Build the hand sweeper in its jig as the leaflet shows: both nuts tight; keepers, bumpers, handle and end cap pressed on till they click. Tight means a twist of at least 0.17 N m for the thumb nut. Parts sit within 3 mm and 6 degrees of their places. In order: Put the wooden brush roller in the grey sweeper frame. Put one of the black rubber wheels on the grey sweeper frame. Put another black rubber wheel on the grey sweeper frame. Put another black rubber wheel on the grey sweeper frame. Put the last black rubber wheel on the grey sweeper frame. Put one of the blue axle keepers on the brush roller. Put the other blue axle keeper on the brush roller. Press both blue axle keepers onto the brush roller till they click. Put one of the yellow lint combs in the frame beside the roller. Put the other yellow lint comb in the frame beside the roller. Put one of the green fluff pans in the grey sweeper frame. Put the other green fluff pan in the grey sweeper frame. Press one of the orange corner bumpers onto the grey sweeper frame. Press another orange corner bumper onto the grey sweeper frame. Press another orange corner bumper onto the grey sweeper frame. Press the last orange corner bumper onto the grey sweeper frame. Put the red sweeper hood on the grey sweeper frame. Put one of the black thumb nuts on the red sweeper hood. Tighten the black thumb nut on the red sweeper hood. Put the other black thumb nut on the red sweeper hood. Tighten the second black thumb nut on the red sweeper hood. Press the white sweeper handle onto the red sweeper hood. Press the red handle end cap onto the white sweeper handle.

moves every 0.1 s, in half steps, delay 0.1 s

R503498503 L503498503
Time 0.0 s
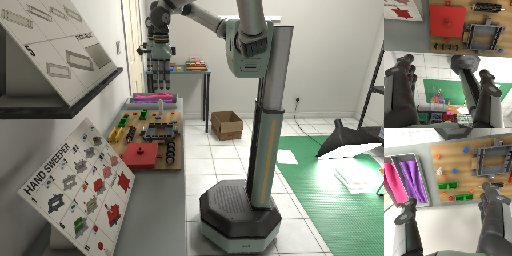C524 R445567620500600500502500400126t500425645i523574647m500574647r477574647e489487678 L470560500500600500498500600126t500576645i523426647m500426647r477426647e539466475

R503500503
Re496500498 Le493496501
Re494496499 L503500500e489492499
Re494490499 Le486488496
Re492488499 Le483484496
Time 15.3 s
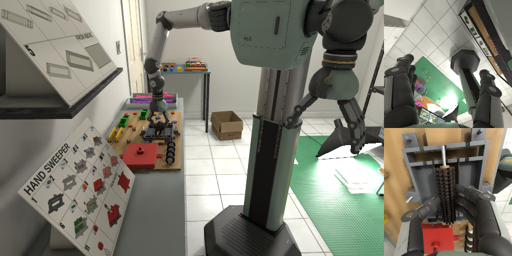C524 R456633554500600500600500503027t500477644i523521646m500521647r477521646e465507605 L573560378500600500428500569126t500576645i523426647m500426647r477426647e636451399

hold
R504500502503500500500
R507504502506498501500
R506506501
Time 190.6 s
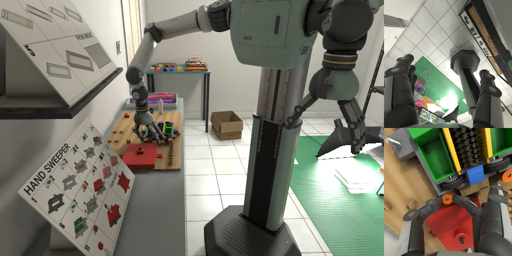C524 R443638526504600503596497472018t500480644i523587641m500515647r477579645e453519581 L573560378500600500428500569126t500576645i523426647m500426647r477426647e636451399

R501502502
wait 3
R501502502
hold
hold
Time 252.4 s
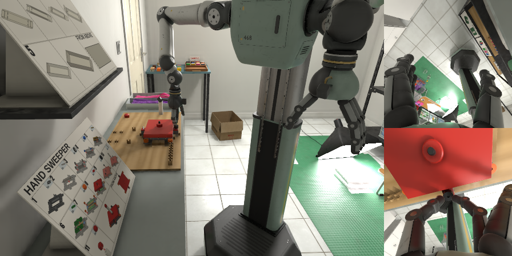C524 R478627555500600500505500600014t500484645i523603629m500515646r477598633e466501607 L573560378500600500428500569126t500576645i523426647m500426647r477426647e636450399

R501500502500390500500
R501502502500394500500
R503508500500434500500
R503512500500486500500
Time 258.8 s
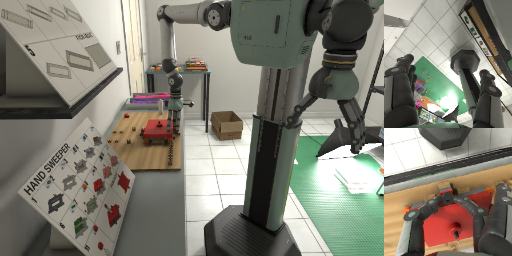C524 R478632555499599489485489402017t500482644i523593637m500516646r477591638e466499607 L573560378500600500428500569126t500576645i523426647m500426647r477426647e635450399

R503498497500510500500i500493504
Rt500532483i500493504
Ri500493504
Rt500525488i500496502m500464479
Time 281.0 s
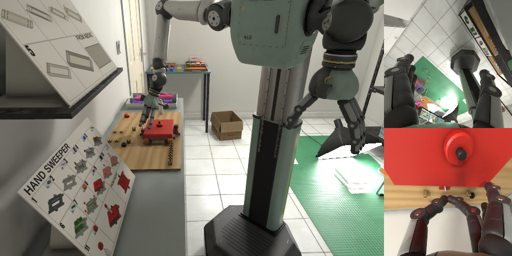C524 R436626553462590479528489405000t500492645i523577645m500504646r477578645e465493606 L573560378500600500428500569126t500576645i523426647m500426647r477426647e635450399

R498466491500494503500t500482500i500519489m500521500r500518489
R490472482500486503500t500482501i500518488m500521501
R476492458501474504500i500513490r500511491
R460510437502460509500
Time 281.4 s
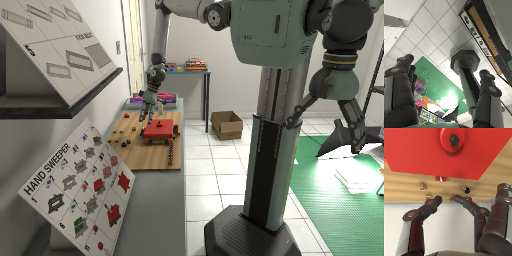C524 R434620550462590476535490407027t500477645i523597634m500522646r477596635e465487604 L573560378500600500428500569126t500576645i523426647m500426647r477426647e635450399

R451524422503448510500
R444526414503444510500
R445528415502446509500
R454530426502452509500
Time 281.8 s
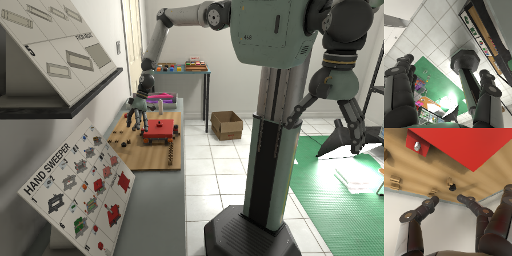C524 R423625532468588464568495427036t500472645i523602629m500526646r477602629e466503607 L573560378500600500428500569126t500576645i523426647m500426647r477426647e635450399

R471532449501468507500
R484534472501482504500
R494532489500492503500
R499528498e502528490
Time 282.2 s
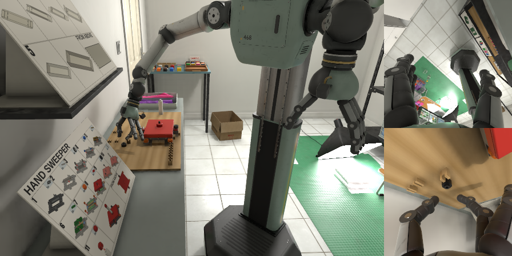C524 R417633522473587458582498443036t500472645i523602629m500526646r477602629e468522604 L573560378500600500428500569126t500576645i523426647m500426647r477426647e636450399

R501516502e498514491
R503504500500500500500
hold
hold
hold
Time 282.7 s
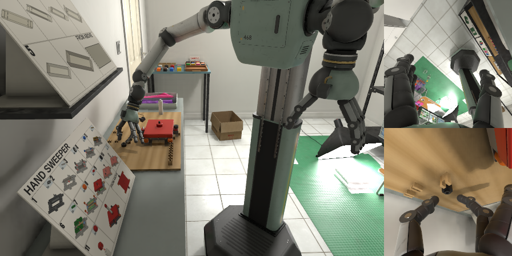C524 R417636522473587458582498443036t500472645i523602629m500526646r477602629e468526603 L573560378500600500428500569126t500576645i523426647m500426647r477426647e636450399

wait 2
R501512502
R504524502
R504524502
R501516502
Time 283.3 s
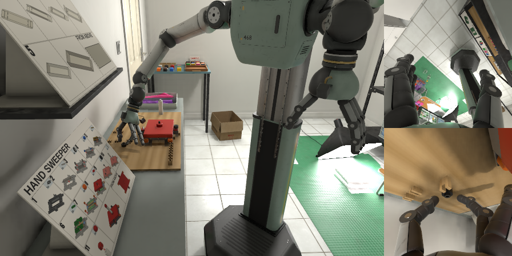C524 R417639522473587458582498443036t500472645i523602629m500526646r477602629e468528602 L573560378500600500428500569126t500576645i523426647m500426647r477426647e636450399

R501508502
hold
hold
Rt500505500i500501499m500497501r500501499
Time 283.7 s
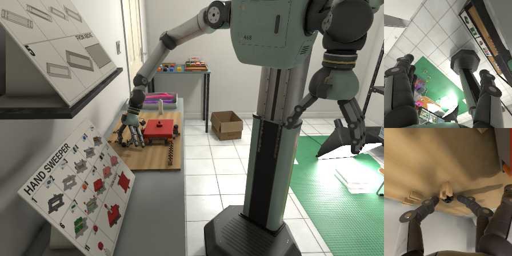C524 R417641522473587458582499443036t500472645i523602629m500526646r477602629e469530602 L573560378500600500428500569126t500576645i523426647m500426647r477426647e636450399

Rt500505501
hold
Rm500496500
Rm500496500
Rm500496500
Rm500496500
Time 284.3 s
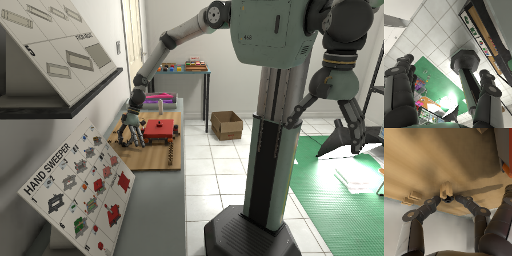C524 R417641523472587458582499443028t500476646i523603628m500521647r477603628e469530602 L573560378500600500428500569126t500576645i523426647m500426647r477426647e636450399

Rm500495499
Rm500495499
hold
Rm500495499
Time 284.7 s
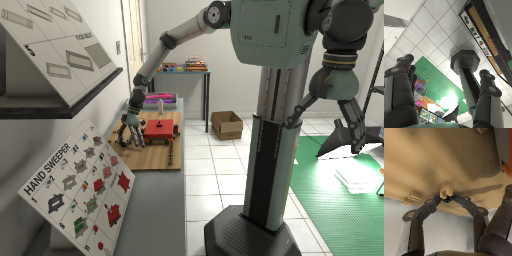C524 R417641523472587458582499443024t500476646i523603628m500517647r477603628e469530602 L573560378500600500428500569126t500576645i523426647m500426647r477426647e636450399

hold
Rm500495499
Rm500495499
Rm500495499
hold
Rm500494498
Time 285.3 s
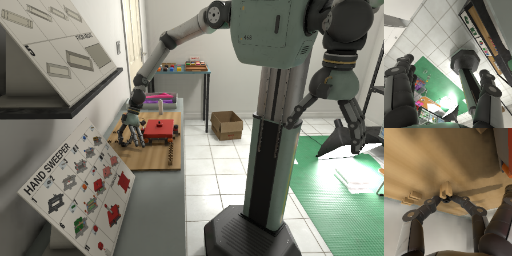C524 R417641523472587458582499443022t500476646i523603628m500515647r477603628e469530602 L573560378500600500428500569126t500576645i523426647m500426647r477426647e636450399

Rm500495498
hold
Rt500508499m500494498
hold
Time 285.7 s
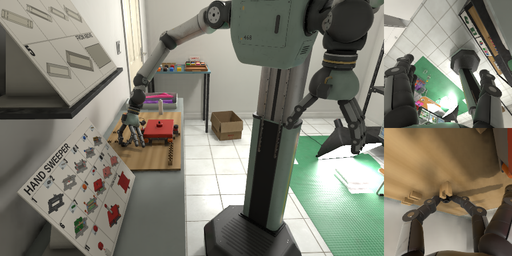C524 R417641522472587458582499443022t500476646i523603628m500515647r477603628e469530602 L573560378500600500428500569126t500576645i523426647m500426647r477426647e636450399

hold
hold
R503500500
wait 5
R503482500
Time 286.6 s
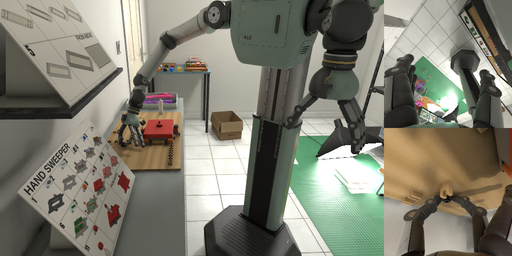C524 R417641523472587458582499443021t500477647i523603628m500516647r477603628e469530602 L573560378500600500428500569126t500576645i523426647m500426647r477426647e636450399

R503466500
R498456501499504496500m500493498
R501458504498510491500t500507499
R501462507497518484500m500493498
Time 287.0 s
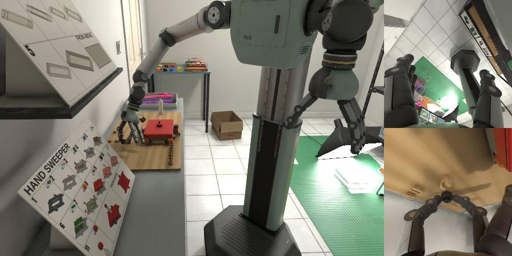C524 R417636523473587458582497442021t500478647i523603628m500516647r477603628e468525603 L573560378500600500428500569126t500576645i523426647m500426647r477426647e636450399

R502472512498526476500
R500482518497544459500
R500494528495560444500
R501500533495566437500
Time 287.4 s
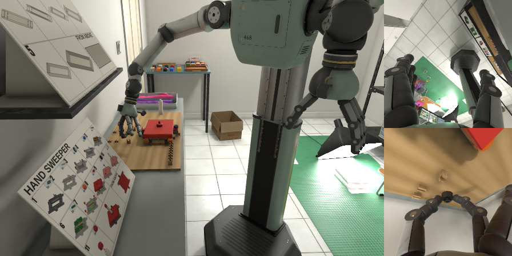C524 R417630525482590461566482427021t500479647i523603628m500517648r477603628e466521603 L573560378500600500428500569126t500576645i523426647m500426647r477426647e636450399

R503502532493568435500
R503502532492570434500
R504502533495570434500
R504502533496568436500
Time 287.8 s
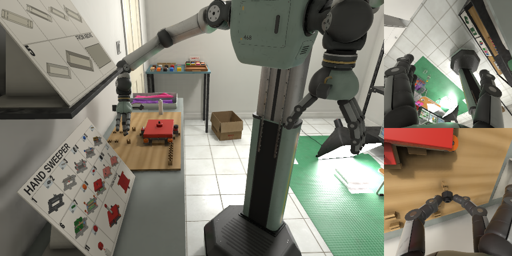C524 R417631532507591460506460409021t500479647i523603628m500517648r477603628e465528599 L573560378500600500428500569126t500576645i523426647m500426647r477426647e636450399

R504502533495568437500
R507504530493562441500e480526444
R507504528494556445500e472512438
R505504527497550453500e469506432
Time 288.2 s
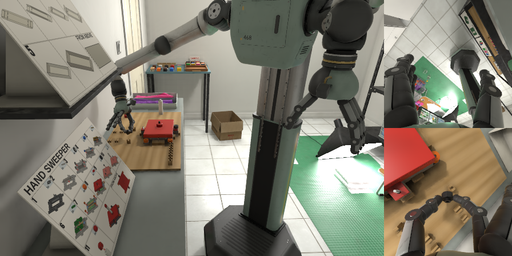C524 R418631539526581448444468423021t500479647i523603628m500517648r477603628e463535589 L573560378500600500428500569126t500576645i523426647m500426647r477426647e636450399

R502504524498544460500e472506432
R502504522498540466500e482508447
R503510519497532471500e495512465
R506522513498522478500
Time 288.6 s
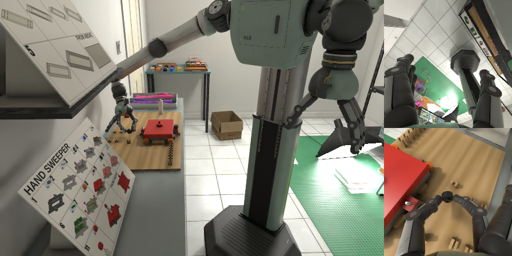C524 R418633543530571436415490449021t500479647i523603628m500517648r477603628e457536576 L573560378500600500428500569126t500576645i523426647m500426647r477426647e636450399

R505528506498512488500
R503530503499506496500
R501524502
R504516502
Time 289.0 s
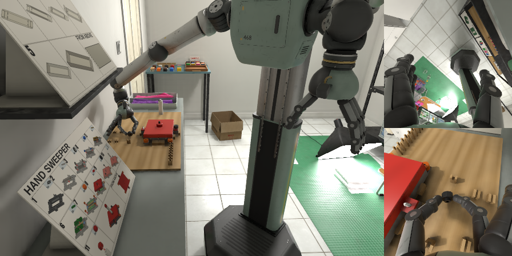C524 R418638545530567432409499459021t500479647i523603628m500517648r477603628e458541571 L573560378500600500428500569126t500576645i523426647m500426647r477426647e636450399

R504506499
R503502500
R503502500
hold
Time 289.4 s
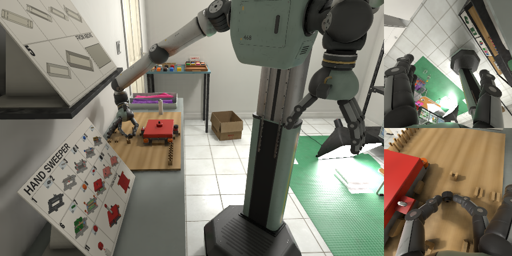C524 R418641545530567432409499459021t500479647i523603628m500517648r477603628e459543570 L573560378500600500428500569126t500576645i523426647m500426647r477426647e636450399

R503498500
hold
hold
hold
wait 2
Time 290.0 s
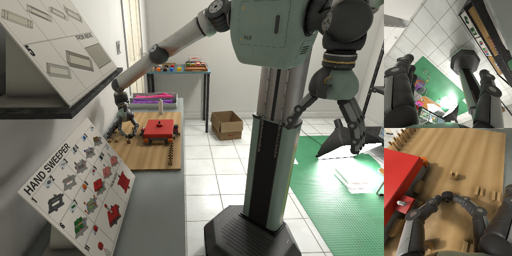C524 R418641545530567432409499459021t500479647i523603628m500517648r477603628e459543570 L573560378500600500428500569126t500576645i523426647m500426647r477426647e636450399

R504496499
hold
hold
hold
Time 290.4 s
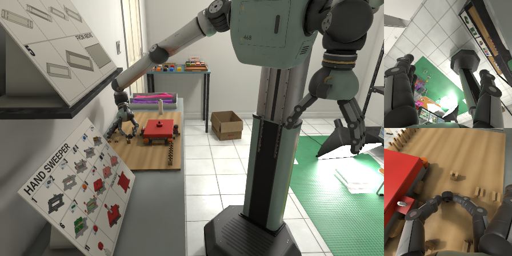C524 R418641545530567432409499459021t500479647i523603628m500517648r477603628e459543570 L573560378500600500428500569126t500576645i523426647m500426647r477426647e636450399

hold
Rt500503499m500498499
Rt500501500m500499500
R503498500t500499500m500501500
hold
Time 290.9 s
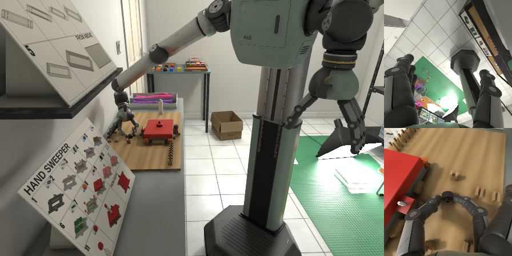C524 R418641545530567432409499459022t500479647i523603628m500518648r477603628e459543570 L573560378500600500428500569126t500576645i523426647m500426647r477426647e636450399

R503496500t500498500
Rt500498500m500501500
R503494500t500494499m500505499
R504490499m500506499
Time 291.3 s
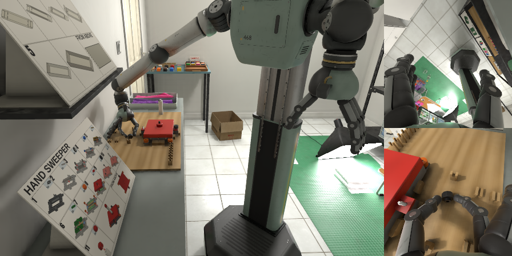C524 R418641545530567432409499459025t500477647i523603628m500519648r477603628e459543570 L573560378500600500428500569126t500576645i523426647m500426647r477426647e636450399

R503478500t500494498i500499501m500507499r500500501
R500466500503500500500t500497498
R500472500505500503500t500499499e492486499
R500484500508500504500m500501499e494498484
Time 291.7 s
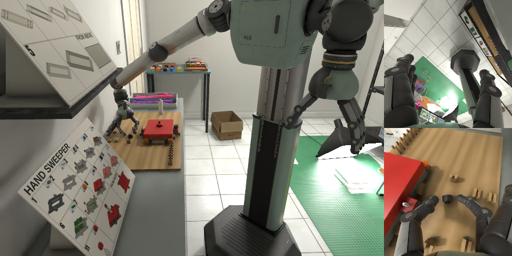C524 R418637545529567432409499459037t500472646i523603629m500526647r477603628e458540572 L573560378500600500428500569126t500576645i523426647m500426647r477426647e636450399

R507492496508500504500e496504483
R506496495508500504500e498500494
R505496496510500502500e502498506
R510492497510498502500e504500517
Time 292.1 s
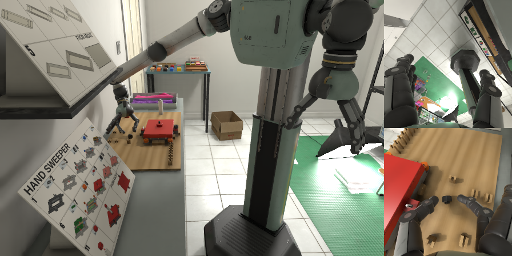C524 R417635545527572436409498460038t500472645i523603629m500527646r477603629e457540570 L573560378500600500428500569126t500576645i523426647m500426647r477426647e636450399

R522496495507498499500e518510540
R519498495507498499500e530514561
R498486504511500507500e533512571
R489482506517500512500e543504574
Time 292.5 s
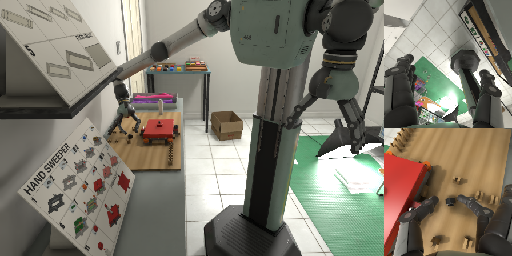C524 R420636544528576441409501458038t500472645i523602629m500527646r477603629e461541578 L573560378500600500428500569126t500576645i523426647m500426647r477426647e636450399

R496486501524502514500
R502490493526502512500
R504492492527500514500
R503494495527500514500
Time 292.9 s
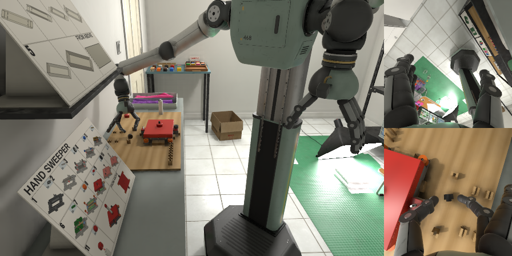C524 R418633545520587455409500459038t500472645i523602629m500527646r477603629e469542593 L573560378500600500428500569126t500576645i523426647m500426647r477426647e636450399

R505496493530500514500
R506494492549500522500e491486502
R510494490568500529500e478492477
R507492489560500528500
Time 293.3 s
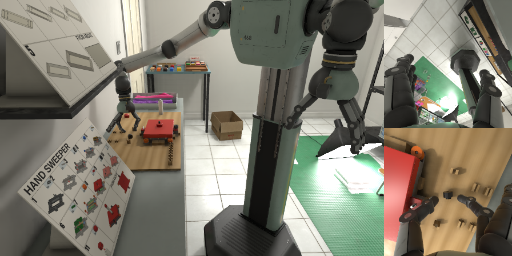C524 R419633544509598480409500459038t500472645i523602629m500527646r477603629e470540596 L573560378500600500428500569126t500576645i523426647m500426647r477426647e636450399

R504494492539500519500
R505496496526500512500
R505498496523500509500e482508463
R503498495523498509500e471490459
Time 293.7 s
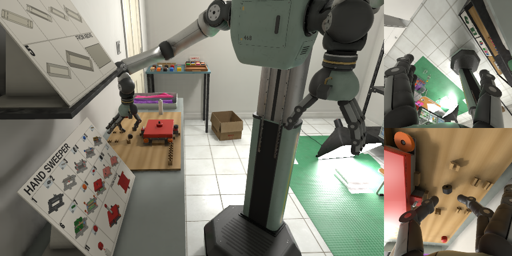C524 R419632543492599513409499459038t500472645i523602629m500527646r477603629e467542589 L573560378500600500428500569126t500576645i523426647m500426647r477426647e636450399

R502498496525498511500e461472457
R503498497525500511500e456464450
R505500496523502509500e458464444
R506502498523500509500e461466434
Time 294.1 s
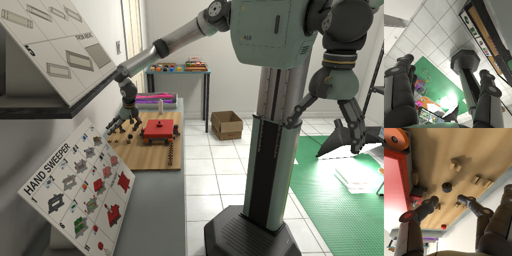C524 R419632542485594530409499458038t500472645i523602629m500527646r477603629e459537581 L573560378500600500428500569126t500576645i523426647m500426647r477426647e636451399

R507502499523500509500e464468426
R506504501525500511500e467472416
R501504502522500511500e475478417
R500510503516500507500
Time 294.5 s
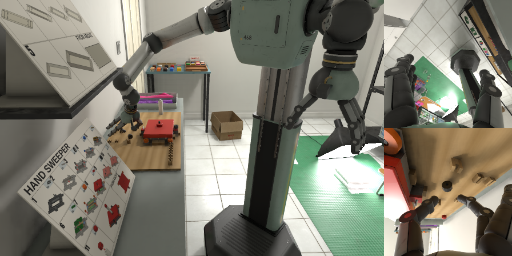C524 R420633541478586546409499458038t500472645i523602629m500527646r477603629e452529566 L573560378500600500428500569126t500576645i523426647m500426647r477426647e636450399

R501516502e497504461
R504514505e499504480
hold
R504500502
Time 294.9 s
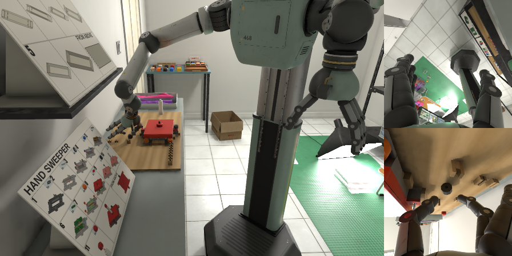C524 R419636542475582552409499458038t500472645i523602629m500527646r477603629e450529557 L573560378500600500428500569126t500576645i523426647m500426647r477426647e636450399

hold
hold
hold
hold
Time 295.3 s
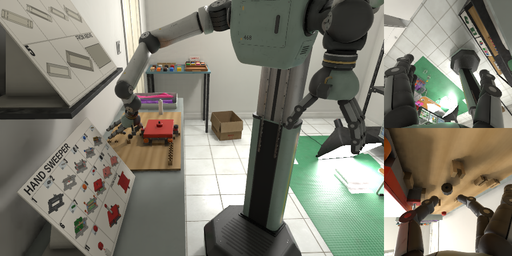C524 R419636542475582552409499458038t500472645i523602629m500527646r477603629e450529557 L573560378500600500428500569126t500576645i523426647m500426647r477426647e636450399

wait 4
R500500503
hold
hold
hold
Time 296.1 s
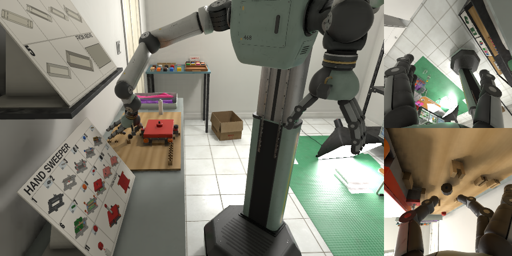C524 R419636542475582552409499458038t500472645i523602629m500527646r477603629e450529557 L573560378500600500428500569126t500576645i523426647m500426647r477426647e636450399

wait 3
R503512500500496500500
R503524500500494500500
R503524500
R500516500
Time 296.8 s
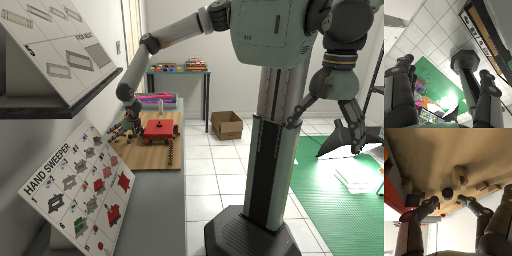C524 R419640542474582551410499456038t500472645i523602629m500527646r477603629e451530557 L573560378500600500428500569126t500576645i523426647m500426647r477426647e636450399

R501508502
hold
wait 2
Rt500506501i500501499m500497501r500501499
hold
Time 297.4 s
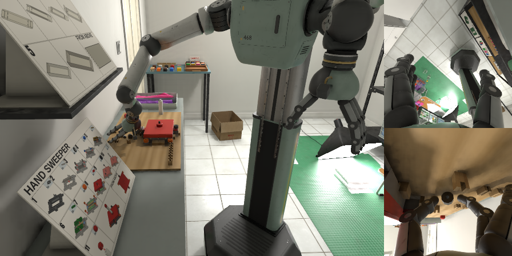C524 R419641542474582551410499456038t500472645i523602629m500527646r477603629e451531556 L573560378500600500428500569126t500576645i523426647m500426647r477426647e636450399

Rt500506500
Rt500507499m500497500
Rt500507499m500496500
hold
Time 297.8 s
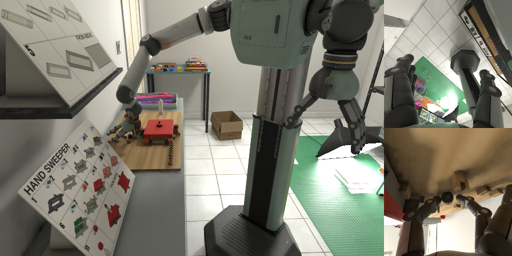C524 R419641542474582551410499456029t500478646i523603628m500524647r477604628e451531556 L573560378500600500428500569126t500576645i523426647m500426647r477426647e636450399

Rm500496500
Rt500503500m500496500
Rt500504500
Rt500505499m500496500
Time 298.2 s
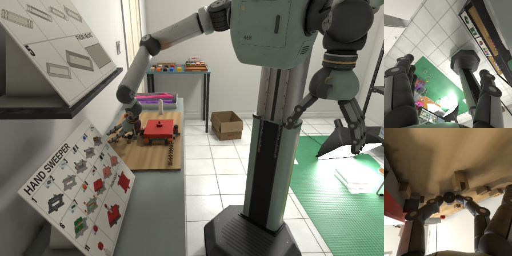C524 R419641542474582551410499456022t500482645i523603628m500521648r477604628e451531556 L573560378500600500428500569126t500576645i523426647m500426647r477426647e636450399

Rt500506499m500495500
Rt500506498
R501496502m500495499
R501484502497500500500t500505497
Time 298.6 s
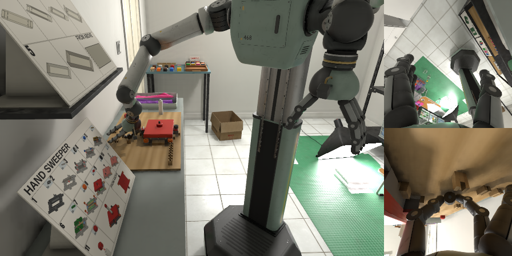C524 R419641542474582551410499456020t500484645i523603628m500522649r477604628e451531556 L573560378500600500428500569126t500576645i523426647m500426647r477426647e636450399

R501472502492500496500
R498474507469500484500
R493486511443502475500
R488494517422504466500
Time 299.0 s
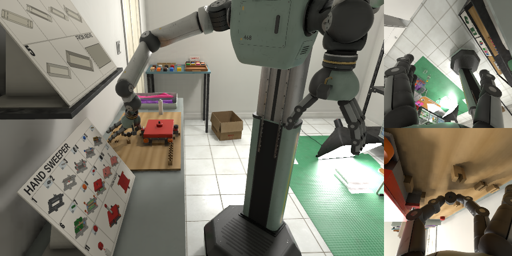C524 R419637542478588542410499456020t500486644i523603628m500523649r477604628e451526565 L573560377500600500428500569126t500576645i523426647m500426647r477426647e636450399

R487496516413502461500
R483494514411500462500e536480587
R482496510417500465500e529516544
R485498510425502469500e516542507
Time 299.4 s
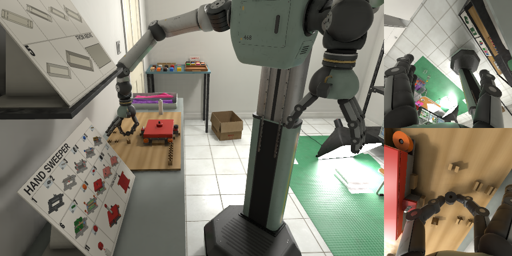C524 R417637544506599486409499458020t500486644i523603628m500523649r477604628e457517591 L573560378500600500428500569126t500576645i523426647m500426647r477426647e636450399

R489504509433502472500e504560471
R495510507448502478500e495564450
R498518504473502489500
R501520502490500498500
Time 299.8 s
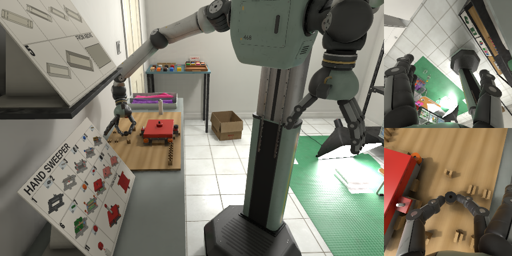C524 R415638544524578443409499460020t500486644i523603628m500523649r477604628e458528587 L573560378500600500428500569126t500576645i523426647m500426647r477426647e636450399

R506514501497500500500
R504506502
R501502502
R503502500
